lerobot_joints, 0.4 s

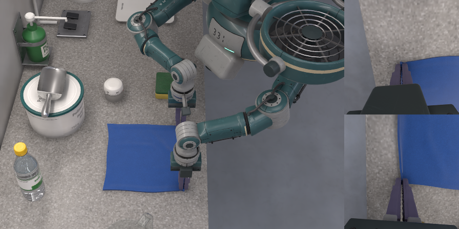R joints 68 14 -86 101 -112 92 39, 286 -11 15, 1 1 -100, 73 -68 0, 3. L joints 82 23 -99 60 -90 76 -95, 436 156 15, 0 0 -100, 73 -68 0, 3. Torso joints 619. Camera 1048 695 1278, -46 -45 -76, -72 69 3
{"right_j1.pos": 68.1, "right_j2.pos": 13.9, "right_j3.pos": -85.9, "right_j4.pos": 100.9, "right_j5.pos": -111.6, "right_j6.pos": 92.3, "right_j7.pos": 38.6, "right_grip.pos": 4, "left_j1.pos": 82.3, "left_j2.pos": 22.5, "left_j3.pos": -98.6, "left_j4.pos": 59.7, "left_j5.pos": -90.4, "left_j6.pos": 76.3, "left_j7.pos": -95.1, "left_grip.pos": 3, "t1.pos": 619.4}

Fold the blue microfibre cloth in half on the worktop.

{"right_j1.pos": 73.8, "right_j2.pos": 18.4, "right_j3.pos": -80.8, "right_j4.pos": 100.8, "right_j5.pos": -104.6, "right_j6.pos": 96.3, "right_j7.pos": 33.2, "right_grip.pos": 7, "left_j1.pos": 87.4, "left_j2.pos": 22.2, "left_j3.pos": -96.5, "left_j4.pos": 63.5, "left_j5.pos": -91.8, "left_j6.pos": 75.6, "left_j7.pos": -90.9, "left_grip.pos": 0, "t1.pos": 619.6}
